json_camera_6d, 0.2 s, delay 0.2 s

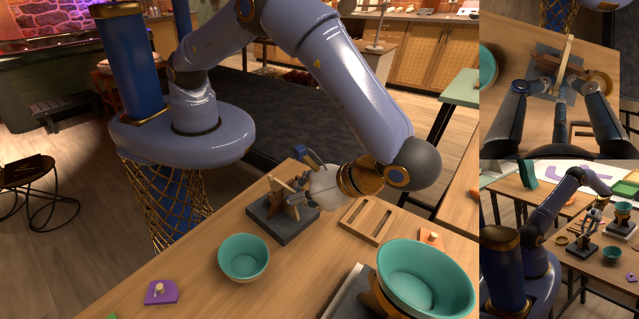R 126 83 556, -41 30 86, 85 -23 48, 3, tips 0 -14 146, 7 3 146, -3 5 144. Base. Camera 488, -5 -81 -59
{"arm": {"position": [0.126, 0.083, 0.556], "rotation": [-0.345, -0.924, 0.164, 0.846, -0.231, 0.480], "gripper": 0.003, "thumb": [0.000, -0.014, 0.146], "index": [0.007, 0.003, 0.146], "middle": [-0.003, 0.005, 0.144]}, "base": [0.000, 0.000, 0.000]}

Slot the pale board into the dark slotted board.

{"arm": {"position": [0.127, 0.084, 0.557], "rotation": [-0.345, -0.924, 0.164, 0.846, -0.231, 0.480], "gripper": 0.000, "thumb": [-0.001, -0.008, 0.143], "index": [0.003, -0.001, 0.143], "middle": [0.001, 0.001, 0.141]}, "base": [0.000, 0.000, 0.000]}
